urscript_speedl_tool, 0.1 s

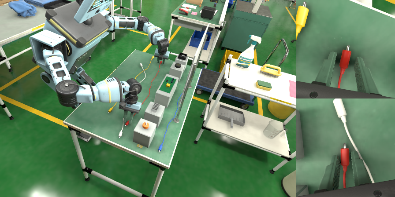R -31 795 645, -9 94 -33, -97 0 26, 21. L 192 800 1303, 9 94 33, 97 0 -26, 33. Base. Camera 816, 7 69 72, 99 -10 0

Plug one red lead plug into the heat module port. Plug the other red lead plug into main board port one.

speedl(in_tool([-0.015, 0.007, 0.025, 0.00, 0.00, 0.00]), a=5) # right
rq_move(207) # right
speedl(in_tool([0.000, 0.000, 0.000, 0.00, 0.00, 0.00]), a=5) # left
rq_move(179) # left
set_base([0.000, 0.000, 0.00])
